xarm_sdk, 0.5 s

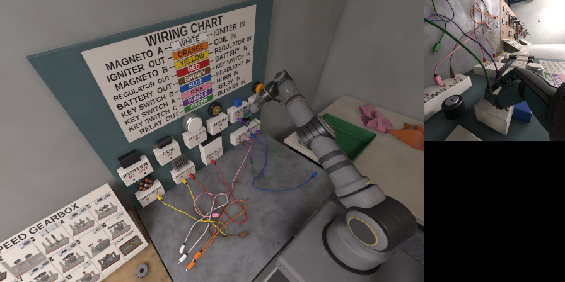R 641 -165 243, 63 2 -77, -16 98 -10, 0, tips 19 33 103, 15 52 105, 6 38 53. Base. Camera 125 401 800, 60 -40 -69, -62 -78 -8
arm.set_servo_cartesian([641.5, -165.0, 243.0, -172.6, 38.7, -166.1])
arm.set_gripper_position(0)
arm.move_thumb(18.7, 32.6, 102.5)
arm.move_index(14.7, 52.5, 105.4)
arm.move_middle(5.7, 37.7, 52.7)
base.move(0.0, 0.0, 0.0)

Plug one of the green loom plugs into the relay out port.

arm.set_servo_cartesian([599.1, -166.0, 262.6, -174.0, 37.9, -169.1])
arm.set_gripper_position(61)
arm.move_thumb(18.4, 28.2, 102.6)
arm.move_index(13.0, 56.2, 105.6)
arm.move_middle(5.6, 37.8, 52.6)
